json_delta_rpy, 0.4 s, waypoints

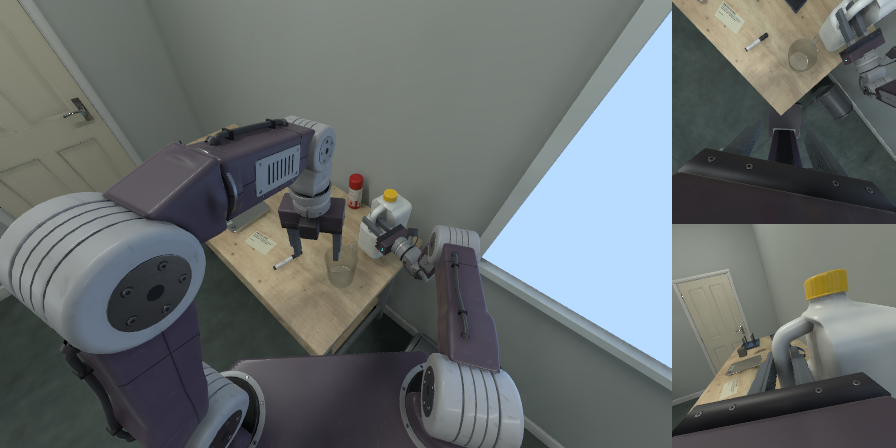R 645 -149 230, 83 55 -2, 55 -83 -3, 24. L 343 24 471, 0 0 -100, -18 -98 0, 72. Camera 23 -5 938, 65 -2 -76, -4 -100 0

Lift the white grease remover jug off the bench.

{"right": {"position": {"x": -26.2, "y": 3.4, "z": 92.9}, "rotation": {"roll": -0.5, "pitch": -1.9, "yaw": 4.2}, "grip": 0.00}, "left": {"position": {"x": -1.4, "y": 0.4, "z": 0.2}, "rotation": {"roll": 0.0, "pitch": -0.1, "yaw": 0.0}}}
